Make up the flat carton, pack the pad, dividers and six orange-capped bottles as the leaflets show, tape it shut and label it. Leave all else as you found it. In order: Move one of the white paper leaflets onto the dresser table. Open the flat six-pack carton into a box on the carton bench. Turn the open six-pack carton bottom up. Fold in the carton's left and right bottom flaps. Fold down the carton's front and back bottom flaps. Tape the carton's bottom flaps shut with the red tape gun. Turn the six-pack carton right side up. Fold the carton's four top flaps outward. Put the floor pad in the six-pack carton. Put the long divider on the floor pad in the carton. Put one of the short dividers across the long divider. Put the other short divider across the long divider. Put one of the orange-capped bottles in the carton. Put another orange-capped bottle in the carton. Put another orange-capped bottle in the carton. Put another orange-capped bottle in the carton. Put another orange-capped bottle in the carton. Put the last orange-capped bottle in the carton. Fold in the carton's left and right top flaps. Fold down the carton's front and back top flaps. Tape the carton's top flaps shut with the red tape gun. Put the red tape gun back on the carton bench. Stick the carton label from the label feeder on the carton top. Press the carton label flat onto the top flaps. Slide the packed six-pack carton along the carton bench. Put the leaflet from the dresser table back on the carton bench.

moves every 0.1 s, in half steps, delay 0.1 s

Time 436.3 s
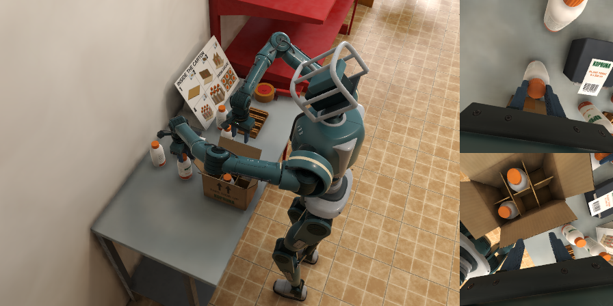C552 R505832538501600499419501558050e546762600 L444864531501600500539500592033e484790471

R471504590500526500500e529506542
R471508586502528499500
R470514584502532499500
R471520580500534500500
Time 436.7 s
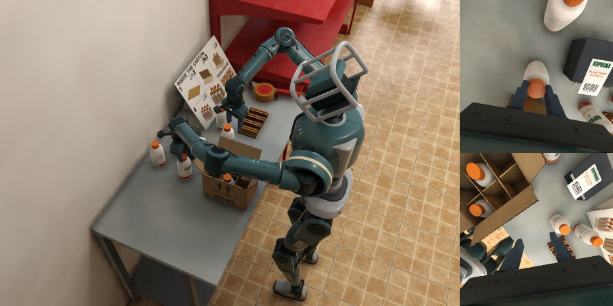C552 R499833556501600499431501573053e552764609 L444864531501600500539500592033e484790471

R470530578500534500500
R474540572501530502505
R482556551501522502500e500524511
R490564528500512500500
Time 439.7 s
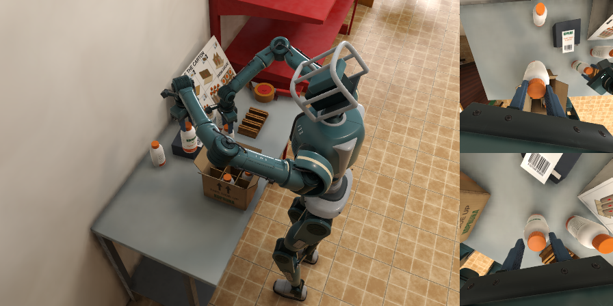C552 R492862574501600499453501588049e549779613 L457803520500600499570501572033e491761453

L563496460499534498500
L562502463499532498500
L559518464499532498500
L555536466500532500500
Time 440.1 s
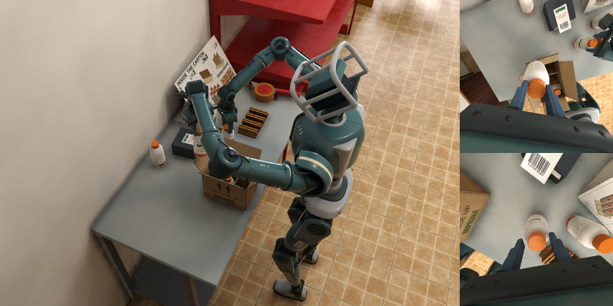C552 R492862574501600499453501588049e549779613 L470802512500600499585501552033e493761441

L542560476502524499500
L527576486499516498500
L515580494499510498500e493526488
L507574497
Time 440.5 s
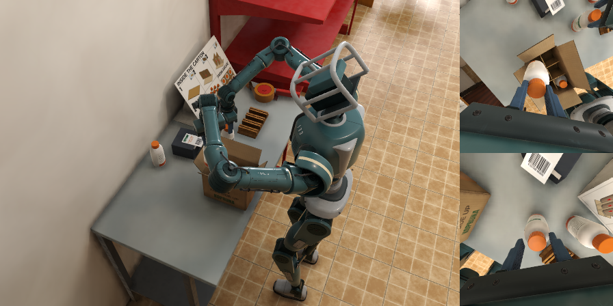C552 R492862574501600499453501588049e549779613 L478816507500600499593500538033e491767434

L504558498500502500500
L503542501
L501522502
hold
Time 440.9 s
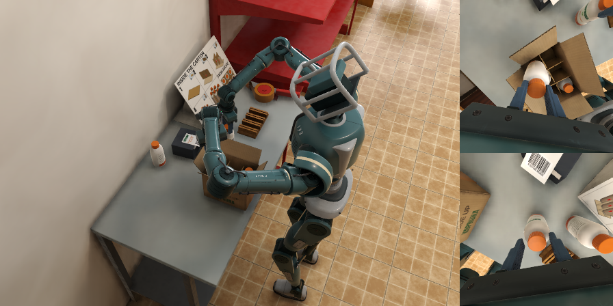C552 R492862574501600499453501588049e549779613 L479828507500600499593500536033e490770434

hold
hold
R500500500500500500497 L499500498
R503500501 L497504499
R503500501500500500485 L495506498
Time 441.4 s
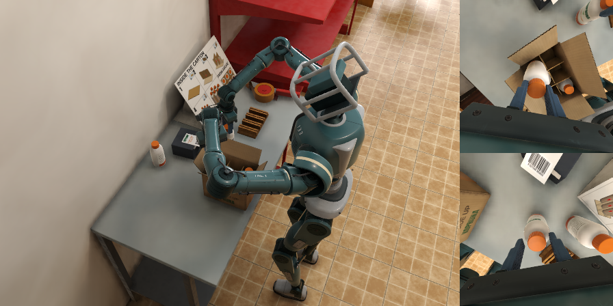C552 R492862574501600499453501588046e549779614 L478828507500600499593500536033e490771434

L495508498
L499510498
L502510499
L502508499
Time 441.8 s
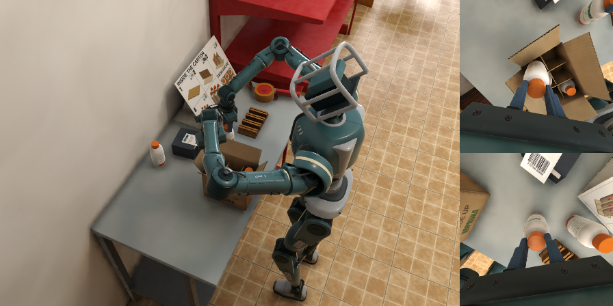C552 R492862575501600499453501588033e550779614 L478831507500600499593500536033e490772433

R500500500500500500478 L500510500
L500510500
L500510500
L500510500
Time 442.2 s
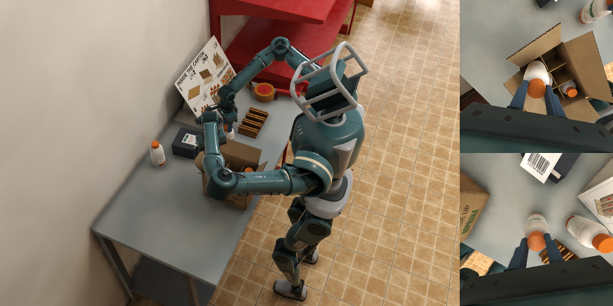C552 R492862575501600499453501588032e550779614 L478833507500600499593500536033e489773433

L502510499
L502510499
L500510500
L500510500
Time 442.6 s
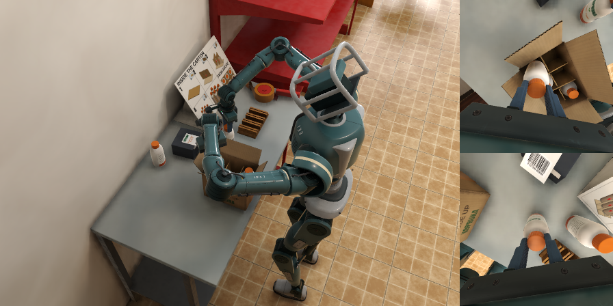C552 R492862575501600499453501588032e550779614 L478836507500600499593500536033e489774434

L500508500
L500510500
L500510500
L502510499
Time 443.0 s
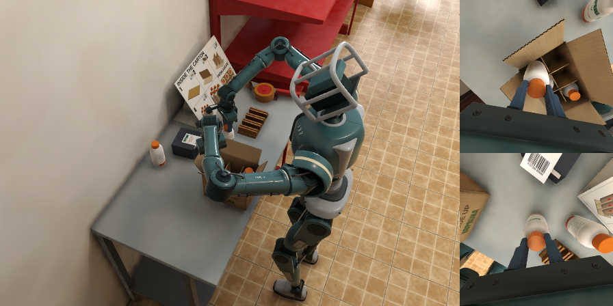C552 R492862575501600499453501588032e550779614 L478838507500600499593500536033e489775434

L502510499
L500510500
L500510500
L500510500
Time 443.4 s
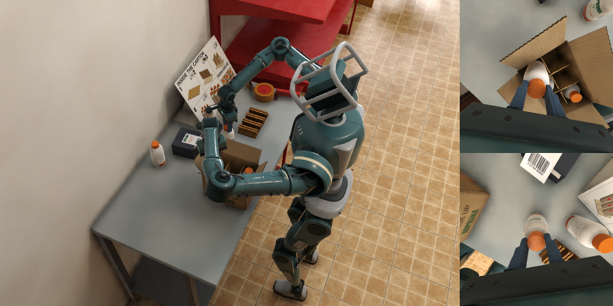C552 R492862575501600499453501588032e550779614 L478841507500600499593500536033e488776434

L500510500
L500510500
L502510499
L502510499
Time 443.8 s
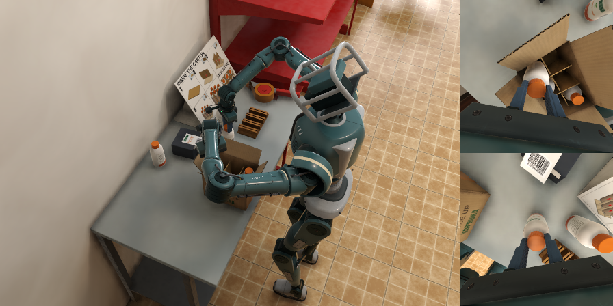C552 R492862575501600499453501588032e550779614 L478843507500600499593500536033e488777434

L500510500
L500510500e499498503
L501510502
L501508502
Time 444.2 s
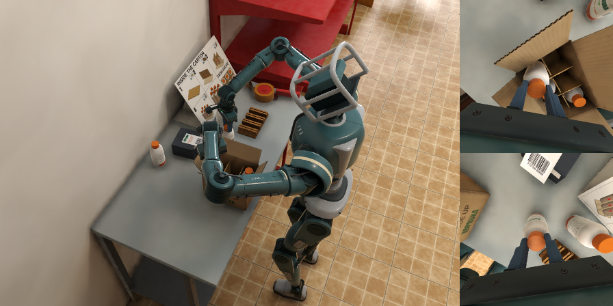C552 R492862575501600499453501588032e549779614 L478846507500600499593500536033e488777434

L502510499
L500510500
L500510500
L500510500
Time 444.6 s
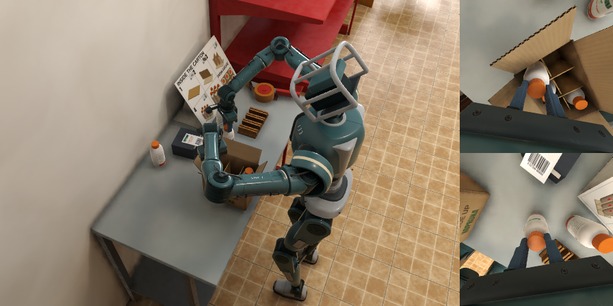C552 R492862575501600499453501588032e549779614 L478848507500600499593500536033e487779434

L500510500
L500510500
L500510500
L500510500
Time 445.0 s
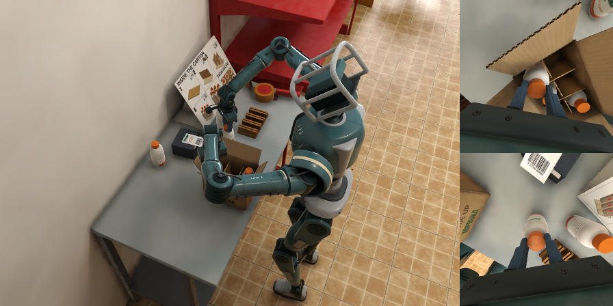C552 R492862575501600499453501588032e549779614 L478850507500600499593500536033e487780435

L500510500
L498510501
L498510501
L499510498
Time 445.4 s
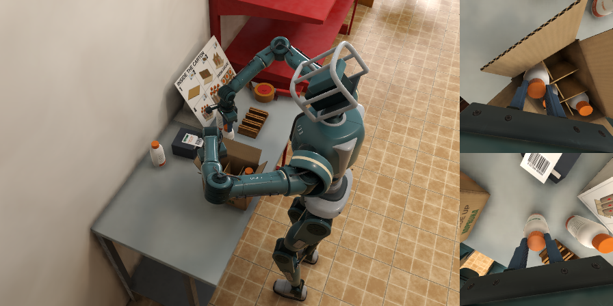C552 R492862575501600499453501588032e549779614 L478853507500600499593500536033e487781435

L499510498
L502510499
L500510500
L500508500
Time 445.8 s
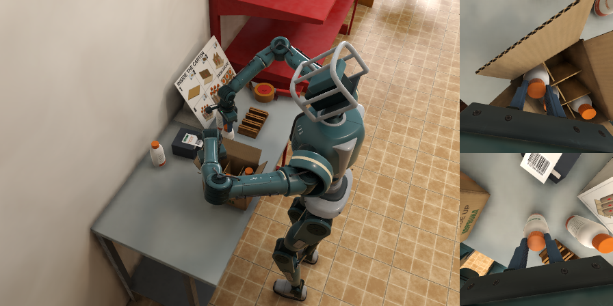C552 R492862575501600499453501588032e549779614 L478856507500600499593500536033e486782435

L500508500
L500510500
L500510500
L500510500
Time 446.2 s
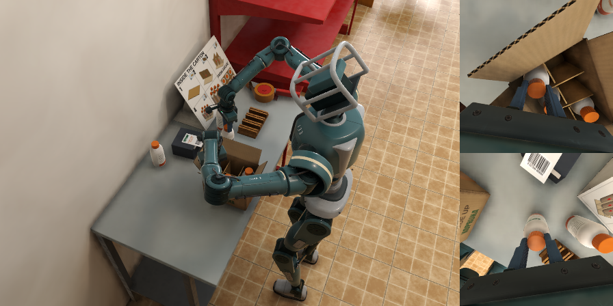C552 R492862575501600499453501588032e549779614 L478858507500600499593500536033e486783435

L502510499
L502510499
L500508500
L500506500
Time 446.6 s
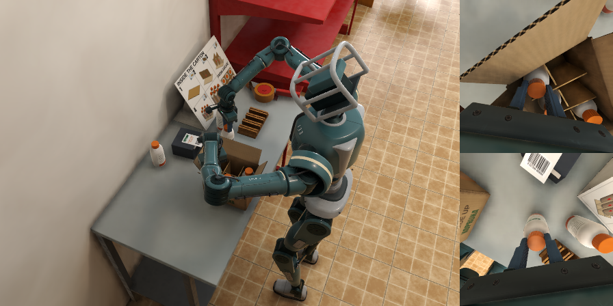C552 R492862575501600499453501588032e549779614 L478860507500600499593500536033e486784436

L500504500
L500498500
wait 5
L500498500500500500514
L500500500
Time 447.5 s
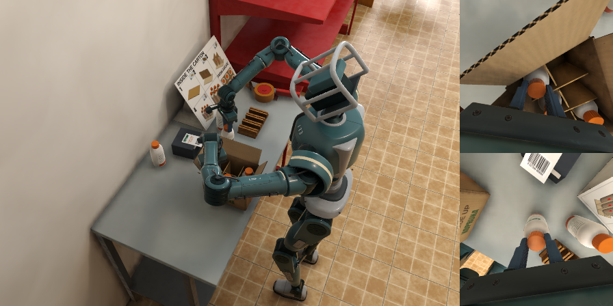C552 R492862575501600499453501588032e549779614 L478861507500600499593500536033e486785436

hold
L500502500500500500494
hold
hold
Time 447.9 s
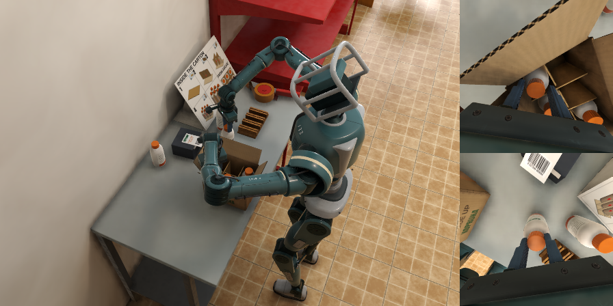C552 R492862575501600499453501588032e549779614 L478861507500600499593500536040e486785436

hold
L501498502
L501494502
L500482500
L502470499500500500505
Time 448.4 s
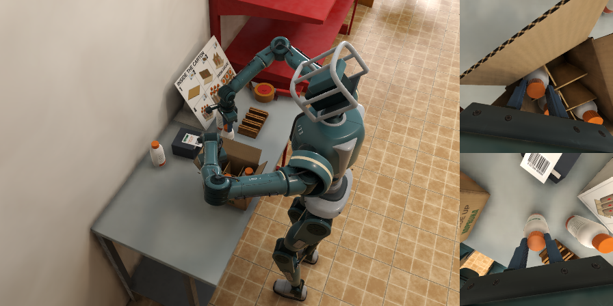C552 R492862575501600499453501588032e549779614 L478860507500600499593500536039e486784436

L502454499
L501438502500500500503
L496424502
L494416502500498500500
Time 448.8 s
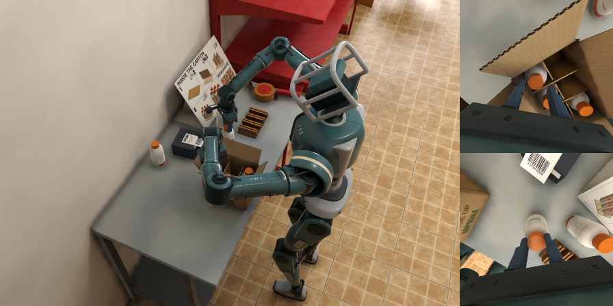C552 R492862575501600499453501588032e549779614 L478849507500600499593500536043e487779434

L481420512505492502500
L462436527509484507504
L446462538515480511500e501482517
L440486543516476513506
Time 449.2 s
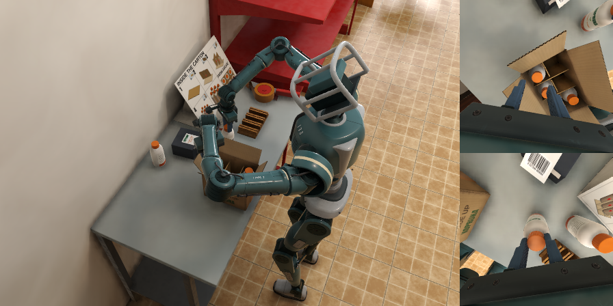C552 R492862575501600499453501588032e549779614 L472834511497600504590501544047e488774435

L438500544519474514500
L436504544519474514500
L434504543519474514500
L435504541519474514503
